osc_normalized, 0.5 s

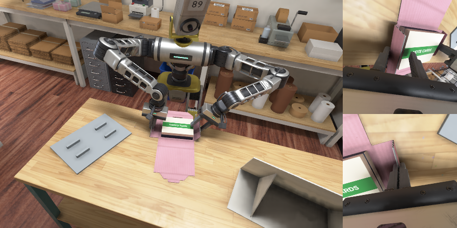R 419 -95 21, 1 -14 -99, 5 -99 14, 2. L 410 121 48, 2 -55 -83, 4 -83 55, 44. Base. Camera 1106 27 750, -73 -4 -68, -11 99 7

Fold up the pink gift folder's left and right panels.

[0.000, 0.000, 0.000, 0.000, 0.000, 0.000, 0.99, 0.004, -0.154, 0.026, 0.203, 0.005, 0.001, 0.21, 0.000, 0.000, 0.000]
